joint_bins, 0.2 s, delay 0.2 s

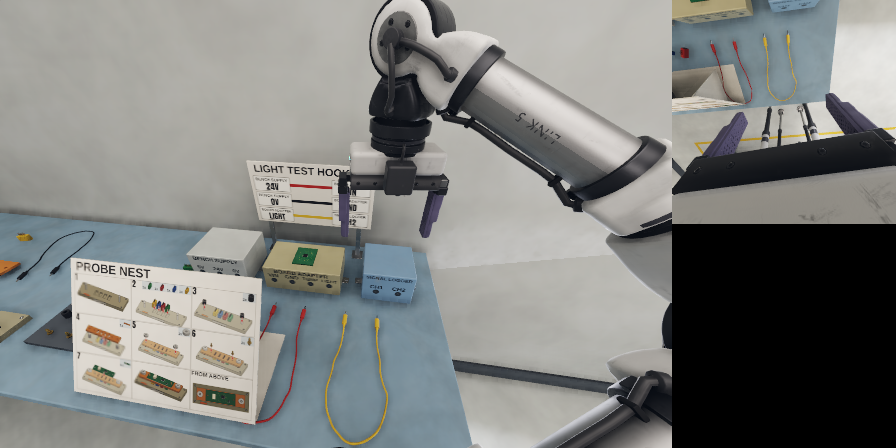R joints 76 114 -48 110 -49 115 -127, 551 -66 400, 0 0 -100, 0 -100 0, 110. Torso joints 679. Base. Camera 258 2 608, 82 2 -57, 2 -100 0

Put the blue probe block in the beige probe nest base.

128 128 128 128 128 128 128 255 128 134 144 122
